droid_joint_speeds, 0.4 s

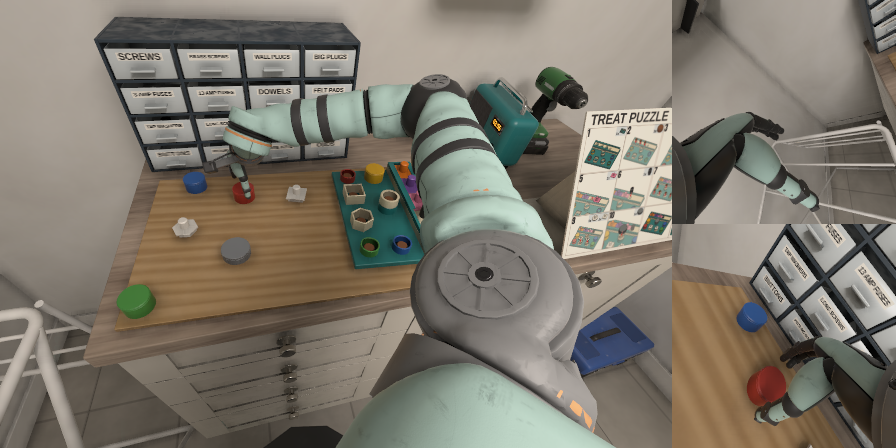R joints 74 77 -78 97 -144 69 -125, 570 -377 52, 0 0 -100, 92 -40 0, 66, tips 12 -1 104, 20 78 105, 5 78 105. L joints 115 76 -69 105 125 -108 91, 480 202 369, 0 0 -100, -100 0 0, 81, tips 13 10 103, 18 -89 104, 3 -90 105. Torso joints 271. Base. Head -52 42. Camera 95 -66 490, 39 -58 -71, -78 -62 8

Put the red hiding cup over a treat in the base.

[-0.06, -0.05, -0.01, -0.05, -0.04, -0.06, 0.04, 0.27, 0.000, 0.014, 0.000, 0.000, -0.016, 0.000, 0.000, -0.013, 0.000, 0.00, 0.00, 0.00, 0.00, 0.00, 0.00, 0.00, 0.00, 0.000, 0.000, 0.000, 0.000, 0.000, 0.000, 0.000, 0.000, 0.000, 0.000, 0.000, 0.000, 0.000, 0.00, 0.00]
